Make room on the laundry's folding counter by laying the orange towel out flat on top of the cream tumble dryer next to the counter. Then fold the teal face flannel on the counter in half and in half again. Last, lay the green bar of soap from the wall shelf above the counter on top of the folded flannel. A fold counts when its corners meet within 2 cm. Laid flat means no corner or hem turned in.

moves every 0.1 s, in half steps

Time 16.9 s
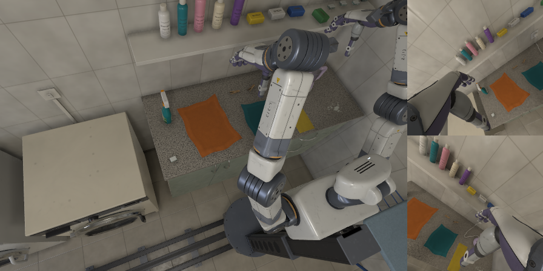C564 R635623406500600500466500594096t515488623i521606624m504606625r487607622l472604602e683638349 L550616353500600500534500406096t515512623i521394624m504394625r487393622l472396602e555634282

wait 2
R496502501500500502500
R492506503498500504500
R485512506495502505500
R479516509493502509500
R470520510492504513500
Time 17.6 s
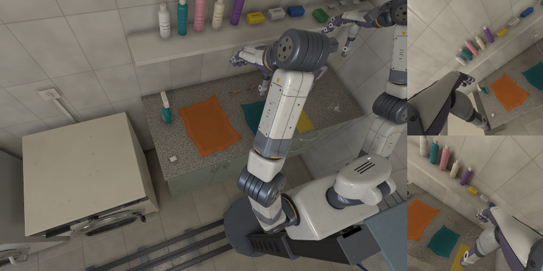C564 R632624406497600498467501594096t515488623i521606624m504606625r487607622l472604602e682639351 L551616353500600500534500406096t515512623i521394624m504394625r487393622l472396602e555634282

R464524512490504517500
R460528511488506519500
R454532512485506520500
R448534511483508522500
R442540509479508525500
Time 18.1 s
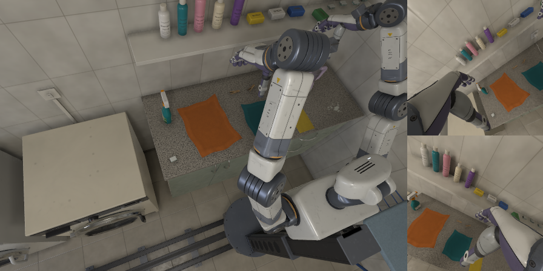C564 R622631409481597488470506595096t515488623i521606624m504606625r487607622l472604602e683642356 L551616353500600500534500406096t515512623i521394624m504394625r487393622l472396602e555634282

R438544508474510529500e506522529
R437546506468510530500e508524531
R437546502464514532500e506528533
R434548498459516533500e507532539
R432550493455518533500e507538539
